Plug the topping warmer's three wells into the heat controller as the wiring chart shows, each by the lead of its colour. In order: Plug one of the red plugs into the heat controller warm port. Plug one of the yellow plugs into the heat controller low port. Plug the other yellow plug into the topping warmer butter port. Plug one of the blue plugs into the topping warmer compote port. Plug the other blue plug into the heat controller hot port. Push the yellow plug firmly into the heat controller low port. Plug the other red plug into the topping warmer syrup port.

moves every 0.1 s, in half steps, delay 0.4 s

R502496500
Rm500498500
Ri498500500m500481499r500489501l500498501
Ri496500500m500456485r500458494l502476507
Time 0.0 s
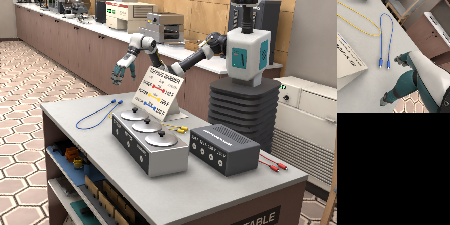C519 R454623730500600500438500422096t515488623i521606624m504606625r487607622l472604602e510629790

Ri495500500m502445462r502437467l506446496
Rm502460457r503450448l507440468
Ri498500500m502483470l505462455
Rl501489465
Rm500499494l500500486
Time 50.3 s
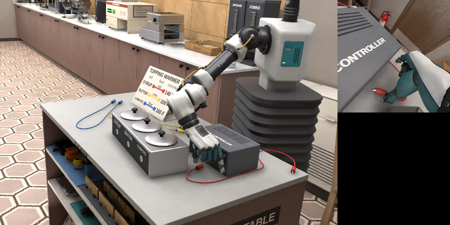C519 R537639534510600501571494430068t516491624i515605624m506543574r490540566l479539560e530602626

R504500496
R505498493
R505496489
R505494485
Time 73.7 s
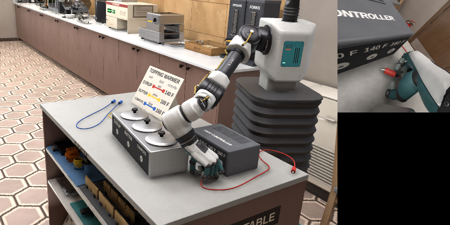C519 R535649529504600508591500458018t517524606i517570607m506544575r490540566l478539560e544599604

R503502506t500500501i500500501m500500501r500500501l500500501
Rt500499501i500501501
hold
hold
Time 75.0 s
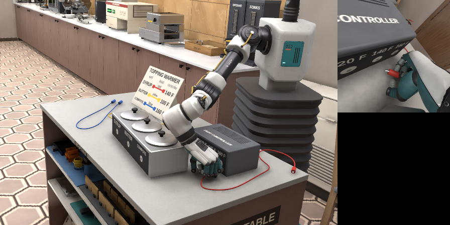C519 R536649532504600507590499455010t517529606i518564608m507544574r490540566l479539560e541601609

R502474502t500499499i500499499
R502474504t501502498i501498497m500500498r500501498l500500498
R502476504m500500497r500500497l501500497
R502478504t501504499i501496499m500500497r500500497
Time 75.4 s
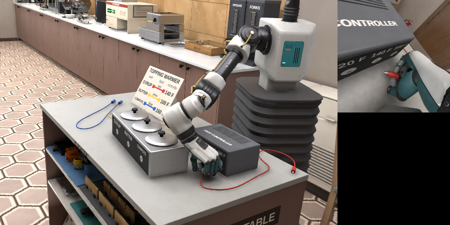C519 R536648532504600508590500456005t517532606i518560608m507544574r490540566l479539560e541601610

R502484504m500500497r500500497l501501497
Rt500502499i500496499m500500497r500500497
Rm500500497r500500497l500500498
Rm500500497r500500497l500500498
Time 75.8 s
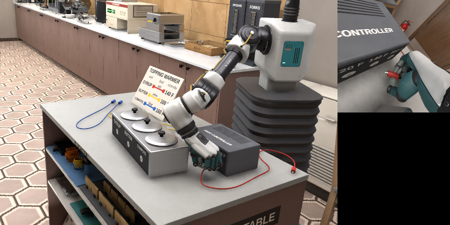C519 R536643532504600507590499456004t518533605i519559607m507544572r490541564l479539558e540601610

hold
R500496504500504500500m500500497r500501498l500501498
R499494508502512498500
R497494512502520498500
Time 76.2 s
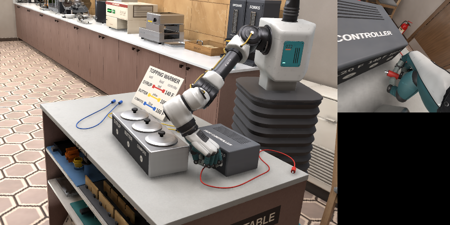C519 R536642532504600508590499456003t518533606i518559608m507544568r490540561l479540555e539600610

R497494514504524498500t499502499r499501499l500501499
R499496514504522498500
R499496512502522498500
R499496512502524498500
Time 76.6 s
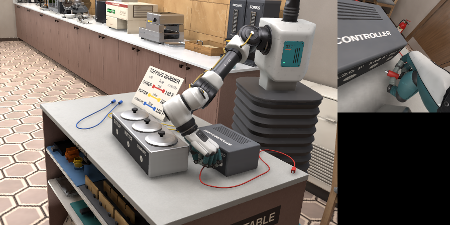C519 R536642533506600508587499451003t518533606i518559608m507544565r490541558l479540553e538601612

R497496512502524498500
R497496514502524498500
R497496512502522498500
R497494512504522498500
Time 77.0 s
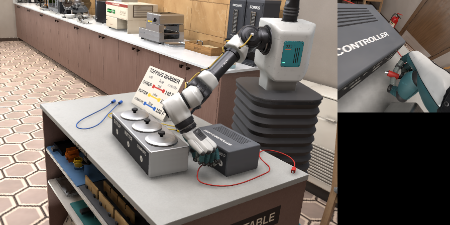C519 R535642535508599509578499437003t517533606i518559608m507544564r490542557l478541552e534602619

R497494512504522496500
R499496514502524496500
R499496514502524498500
R499496514502522498500
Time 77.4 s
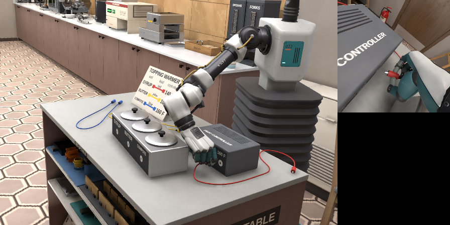C519 R534641537511599509567499425003t517533606i518559608m507544564r490542557l478541552e529602626

R499496512502522498500
R499496510502518498500
R499496508502510500500
hold
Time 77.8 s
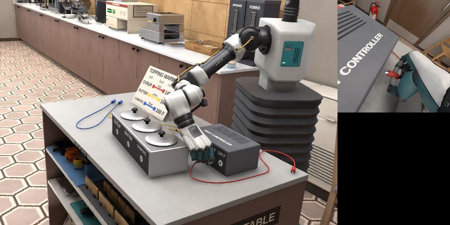C519 R534641540515598509553499415003t517533606i518559608m507544564r490542557l478541552e524600633

hold
hold
R498498504504504502500
R498498504509504507500
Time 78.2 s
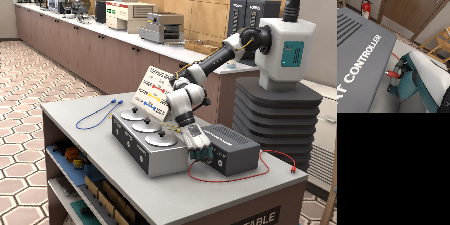C519 R534641541517598509545501411003t517533606i518559608m507544564r490542557l478542552e521598637

R500498502513504509500
R502498502513504509500
R504496502513504509500
R504496502511502509500t500501499l500500501
R504496502507500505500m500500501r500500501
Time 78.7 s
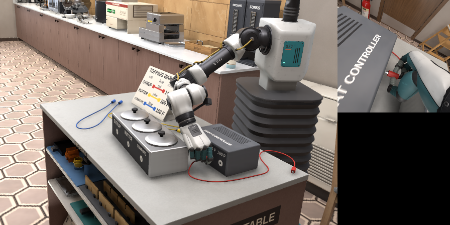C519 R534641542515598512544505410003t517533606i518559608m507544564r490542557l478542552e523599636

hold
hold
R504496504500500500500
hold
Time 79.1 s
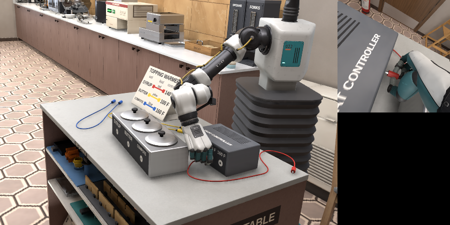C519 R534641542509597521541515410003t517533606i518559608m507544564r490542557l478541552e527603631

R504496504
R506496503m500501499r500501499
R507496505
R507496505
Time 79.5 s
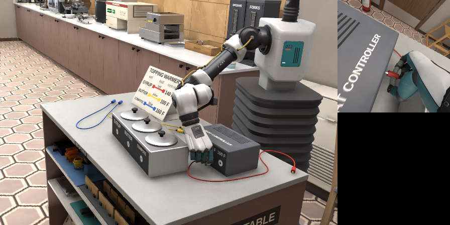C519 R534641542508597522542517411003t517533606i518559608m507544565r490542558l478542553e528603630

R504496504
R504496504
R506496503
R507496505
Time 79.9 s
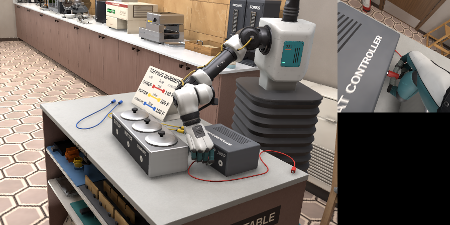C519 R535641542508597522542517411003t518533606i518559608m507545564r490543558l478542553e528604631

hold
R506496503
hold
hold
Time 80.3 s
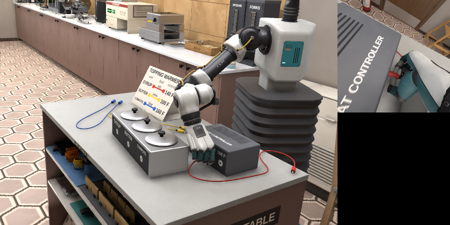C519 R535641543508597522542517411003t517533606i518559608m507545564r490543557l478542553e528604631

hold
Rt501503499i501494497l501500499
Ri501493496m500500499r500500499l500500499
Rt501505498i501492496
